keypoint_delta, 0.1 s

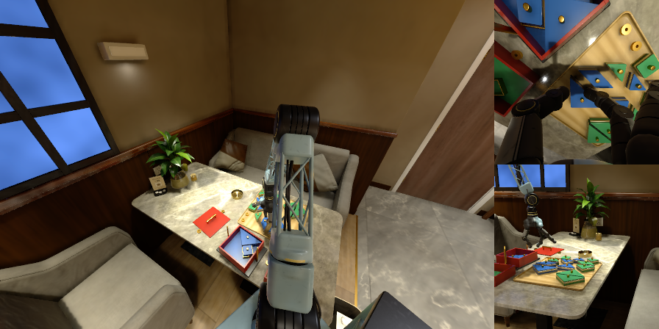R 127 855 692, 0 100 0, -21 0 98, 25, tips 0 -25 176, 30 124 158, 0 23 178, -30 124 158. Base. Camera 1020, 0 55 84, 100 0 0

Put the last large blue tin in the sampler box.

R553507529504500501497501499t500501500i500500500m500500500r500500500 B500500500
